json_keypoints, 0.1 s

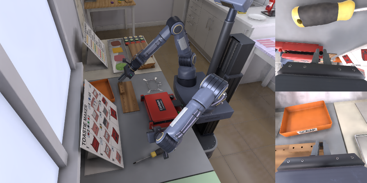R 596 -168 869, 71 0 -70, 1 -100 0, 12. L 474 335 880, 1 -71 -71, 100 1 0, 12. Base. Camera 662 840 1691, -14 -71 -69, -98 20 -1
{"right": {"points": [511.3, -168.0, 953.4, 596.4, -151.5, 868.8, 596.6, -183.8, 868.9]}, "left": {"points": [472.6, 419.9, 964.8, 489.8, 335.2, 880.0, 457.3, 335.0, 879.8]}, "base": [0.0, 0.0, 0.000]}

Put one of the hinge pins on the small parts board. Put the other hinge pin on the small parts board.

{"right": {"points": [511.4, -167.5, 952.9, 596.3, -144.9, 868.2, 596.6, -189.3, 868.3]}, "left": {"points": [472.6, 419.9, 964.8, 483.6, 335.1, 879.9, 463.6, 335.0, 879.9]}, "base": [-0.1, -0.1, 0.000]}
